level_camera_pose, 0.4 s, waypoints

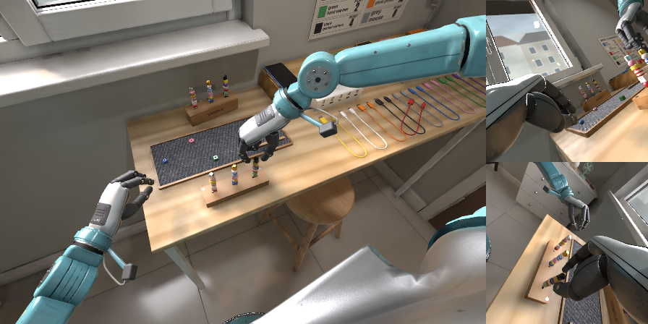R 30 428 333, 0 100 1, -99 0 -16, 12, tips 15 28 124, 15 66 126, 6 43 74. L -224 471 281, 32 59 74, 0 79 -62, 2, tips 15 -38 124, 21 -55 125, 4 -56 125. Base. Camera 526, 0 80 60, 100 0 0
R508607333500600501401500484012t500500500i500500500m500500500 L444618320532559574500579438002t500500500i500500500m500500500 B500500500

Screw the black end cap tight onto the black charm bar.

R507607333500600500425500434012i500499500
